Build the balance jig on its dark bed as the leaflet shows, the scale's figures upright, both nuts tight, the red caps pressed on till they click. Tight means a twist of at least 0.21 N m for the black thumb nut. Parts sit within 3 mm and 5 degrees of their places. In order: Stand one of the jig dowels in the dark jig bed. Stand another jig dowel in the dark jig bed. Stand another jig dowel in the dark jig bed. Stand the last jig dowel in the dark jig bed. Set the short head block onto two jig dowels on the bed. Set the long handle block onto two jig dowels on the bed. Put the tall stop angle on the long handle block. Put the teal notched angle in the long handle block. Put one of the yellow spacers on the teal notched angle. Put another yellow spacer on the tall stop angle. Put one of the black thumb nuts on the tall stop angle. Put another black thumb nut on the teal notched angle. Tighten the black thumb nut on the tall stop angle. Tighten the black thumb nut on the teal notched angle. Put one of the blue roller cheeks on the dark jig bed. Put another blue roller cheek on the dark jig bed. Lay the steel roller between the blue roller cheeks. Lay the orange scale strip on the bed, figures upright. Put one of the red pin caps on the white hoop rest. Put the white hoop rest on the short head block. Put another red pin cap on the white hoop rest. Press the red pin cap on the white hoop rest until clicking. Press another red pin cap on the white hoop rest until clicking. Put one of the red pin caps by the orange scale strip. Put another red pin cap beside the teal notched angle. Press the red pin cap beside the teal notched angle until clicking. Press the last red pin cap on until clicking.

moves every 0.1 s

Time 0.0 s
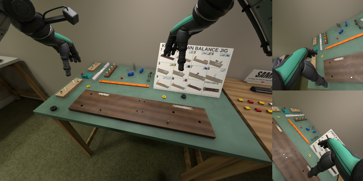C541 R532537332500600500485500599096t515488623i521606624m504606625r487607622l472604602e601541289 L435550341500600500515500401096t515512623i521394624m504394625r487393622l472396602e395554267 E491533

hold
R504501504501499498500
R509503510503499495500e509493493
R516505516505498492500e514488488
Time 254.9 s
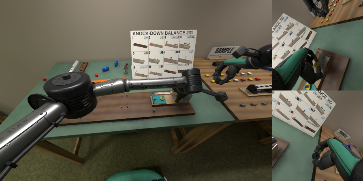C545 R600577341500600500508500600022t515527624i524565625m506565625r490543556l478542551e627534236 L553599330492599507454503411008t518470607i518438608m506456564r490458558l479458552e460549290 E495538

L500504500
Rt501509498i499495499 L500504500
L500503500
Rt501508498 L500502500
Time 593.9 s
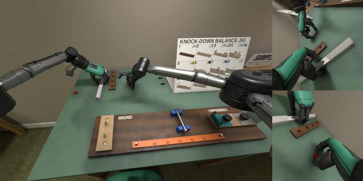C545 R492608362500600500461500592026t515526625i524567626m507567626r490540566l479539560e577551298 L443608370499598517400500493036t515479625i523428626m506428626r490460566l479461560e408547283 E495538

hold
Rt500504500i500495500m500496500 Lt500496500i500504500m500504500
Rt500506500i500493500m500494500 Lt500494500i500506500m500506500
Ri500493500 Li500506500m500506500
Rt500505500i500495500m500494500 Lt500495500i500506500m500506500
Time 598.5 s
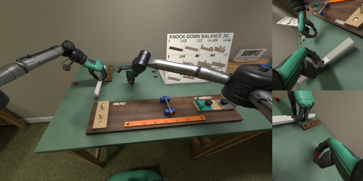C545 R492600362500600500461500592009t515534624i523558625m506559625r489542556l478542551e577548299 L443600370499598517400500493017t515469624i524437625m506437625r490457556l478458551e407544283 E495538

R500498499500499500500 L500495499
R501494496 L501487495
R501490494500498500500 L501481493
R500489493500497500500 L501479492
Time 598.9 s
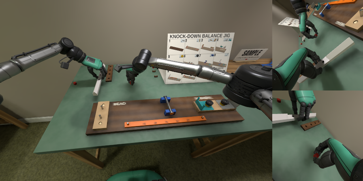C545 R492599360500600500459500591009t515534624i523558625m506559625r489542556l478542551e579547299 L443596369499598517400500493017t515469624i524437625m506437625r490457556l478458551e404542281 E495538

R500489493500497500500 L500478492
R500489493500497500500 L501477491
R501488493500497500500 L503481487
R501487492500496500500 L505484482
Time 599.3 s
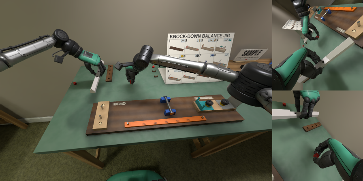C545 R492594357500600500455500589009t515534624i523558625m506559625r489542556l478542551e581545298 L444587365499598517400500493017t515469624i524437625m506437625r490457556l478458551e400539278 E495538

R501487492500496500500 L506491478e482493485
R500488491500496500500 L506496476500499499500e482495484
R501491490500495500500 L507499476e483498484
R501492489500495500500 L508499476e485499485
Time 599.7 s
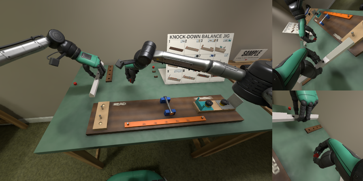C545 R493589354500600501449499586009t515534624i523558625m506559625r489542556l478542551e583543297 L447585355500598518400501492017t515469624i524437625m506437625r490457556l478458551e392537271 E495538

R501495488499494500500 L508501476e486500485
R501494488500494500500 L508498476e487498485
R501497486500494500500 L507499476500499499500e488498485
R501498486500493500500 L507498475
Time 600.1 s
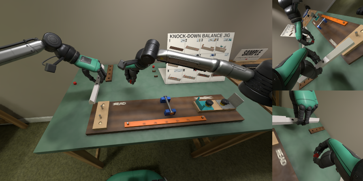C545 R493587348500600501442500581009t515534624i523558625m506559625r489542556l478542551e586543296 L450585345500598518400501492017t515469624i524437625m506437625r490457556l478458551e386536264 E495538

R501498486500493500500 L507498475
R501499486499494500500 L508499476
R501499487499494500500 L508499477
R501499487500493500500 L507499476
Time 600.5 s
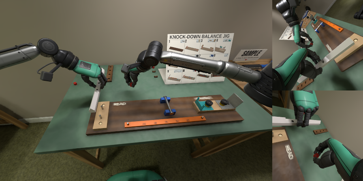C545 R494587343500600500435500576009t515534624i523558625m506559625r489542556l478542551e589543294 L453585335500598518400502491017t515469624i524437625m506437625r490457556l478458551e382536259 E495538

R500499486500493500500 L507499476500499499500
R500498486500494500500 L508499476
R501498487500494500500 L508499475
R501498486500493500500 L507499476
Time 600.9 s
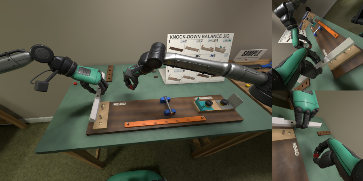C545 R494587337500600501428500569009t515534624i523558625m506559625r489542556l478542551e592543293 L457585325501598519401503490017t515469624i524437625m506437625r490457556l478458551e379536253 E495538

R502499486499493500500 L507500476
R502499486499493500500 L507501476e494497487
R501499486500494500500 L506503476e494497487
R500498487500494500500t500510497 L505504477
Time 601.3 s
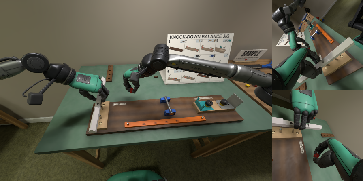C545 R494586332500600501421500561009t515534624i523558625m506559625r489542556l478542551e595543291 L459585315501598519401503490017t515469624i524437625m506437625r490457556l478458551e376535247 E495538

R501499488500494500500 L504508480499499499500
R501497490500495500500 L503508486
R500499492500496500500 L502510491
R500499494499497500500 L501509497
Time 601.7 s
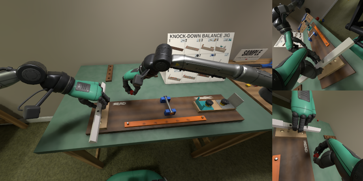C545 R495585327500600501417500555009t515534624i523558625m506559625r489542556l478542551e596543290 L461588308501598518401503489017t515469624i524437625m506437625r490457556l478458551e375536243 E495538

L500506500
hold
hold
hold
hold
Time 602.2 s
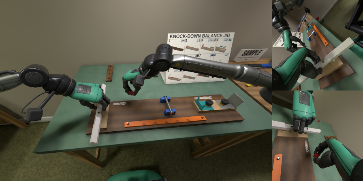C545 R495585326500600500416500554009t515534624i523558625m506559625r489542556l478542551e597543290 L461590308501598518401503489017t515469624i524437625m506437625r490457556l478458551e375537243 E495538

hold
R500500499 L501499499
hold
R501499499501500500500
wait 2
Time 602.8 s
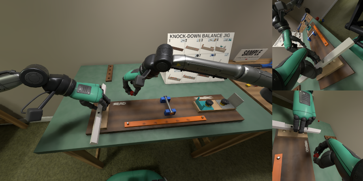C545 R495585326500600501416500554009t515534624i523558625m506559625r489542556l478542551e597543290 L461590308501598518401503489017t515469624i524437625m506437625r490457556l478458551e375537243 E495538

hold
L500500499
L500501499500501500500
L500502499
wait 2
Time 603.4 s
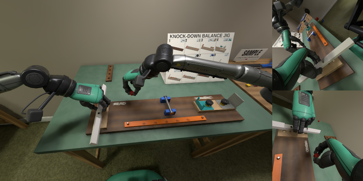C545 R495585326500600501416500554009t515534624i523558625m506559625r489542556l478542551e597543290 L461591308502598518401503490017t515469624i524437625m506437625r490457556l478458551e375537243 E495538

hold
L500500499
L500501499
hold
L500502500
L500502500
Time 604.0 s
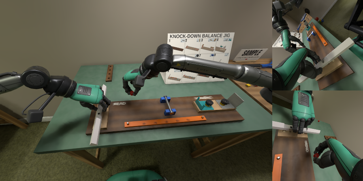C545 R495585326500600501416500554009t515534624i523558625m506559625r489542556l478542551e597543290 L461591308502598518401503490017t515469624i524437625m506437625r490457556l478458551e375537243 E495538

L500502499
L500502500i498508497
hold
L500501500
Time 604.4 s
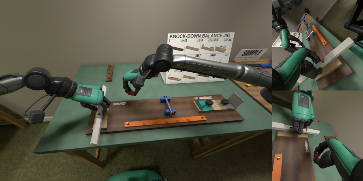C545 R495585326500600501416500554009t515534624i523558625m506559625r489542556l478542551e597543290 L461592308502598518401503490017t515469624i523437625m506437625r490457556l478458551e375537243 E495538

Lt502485495
Lt502484495i499509497m500507497
hold
Lt502483494
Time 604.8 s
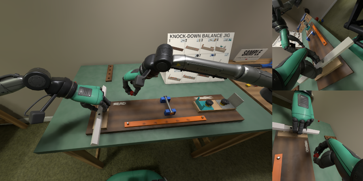C545 R495585326500600501416500554009t515534624i523558625m506559625r489542556l478542551e597543290 L461593308502598518401503490017t515469624i523437625m506437625r490457556l478458551e375538243 E495538

hold
hold
L500500500i499510497
L500501499m499508497
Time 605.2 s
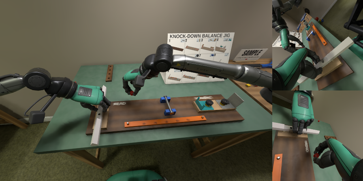C545 R495585326500600501416500554009t515534624i523558625m506559625r489542556l478542551e597543290 L461593308502598518401503490017t515469624i523437625m507437625r490457556l478458551e375538243 E495538

L500502499t501482494
L500503500500500501500
Rt502510497m500497499 L500503500
L501503500
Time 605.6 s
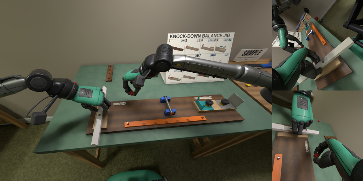C545 R495585326500600501416500554009t515534624i523558625m506559625r489542556l478542551e597543290 L461594308501598518401502490017t515469624i523437625m506437625r490457556l478458551e375538244 E495538

L500503499501500500500
L500503499
L500503499
L500503500500501500500
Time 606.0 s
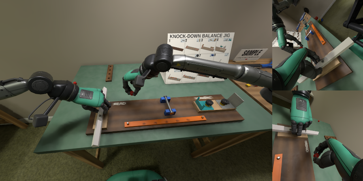C545 R495585326500600501416500554009t515534624i523558625m506559625r489542556l478542551e597543290 L461596308501598519401503490017t515469624i523437625m506437625r490457556l478458551e375538243 E495538

L500503500
L500503500
L500502500
L500501500
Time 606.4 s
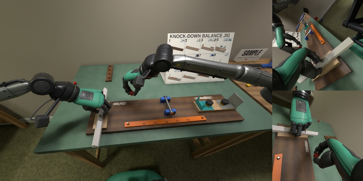C545 R495585326500600501416500554009t515534624i523558625m506559625r489542556l478542551e597543290 L461597308501598519400503491017t515469624i523437625m506437625r490457556l478458551e375539244 E495538

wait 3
Lt501491498i499505499m500504499
Lt500501500i500501500m500501500
Li500499500m500499500
Lt500501500i500498500m500498500
Lt500501500i500497500m500497500
